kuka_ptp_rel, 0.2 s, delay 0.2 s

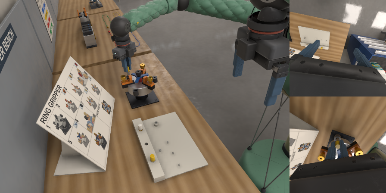R joints 103 45 -98 88 -81 92 96, 874 -295 144, 0 0 -100, -81 -59 0, 15. L joints 140 54 -114 109 121 -98 51, 655 301 376, 0 0 -100, 0 100 0, 110. Torso joints 551. Camera 964 657 686, -13 -78 -61, -97 24 -10

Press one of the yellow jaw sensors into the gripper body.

R: PTP_REL {A1 -0.12, A2 0.02, A3 -0.03, A4 0.09, A5 -0.08, A6 -0.13, A7 0.06}
R: GRIP(0.0)
